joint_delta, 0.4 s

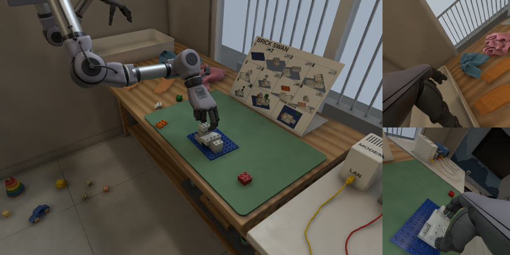R joints -6 33 89 -4 -86 96, 355 -585 97, -1 0 -100, -5 -100 0, 55, tips 15 12 124, 24 82 125, 5 82 125, -11 40 65, -27 38 59. L joints -1 3 135 3 -97 3, 414 279 262, 0 0 -100, -100 0 0, 96, tips 15 12 123, 26 -105 124, 5 -106 125, -16 -106 122, -40 -102 103. Torso joints 545. Base. Camera -115 -1169 631, 46 66 -60, 82 -57 -1

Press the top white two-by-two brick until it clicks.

R500531476534519500500t500500500i500500500m500500500r500500500l500500499 Lt500500500i500500500m500500500l500500500 B500500500
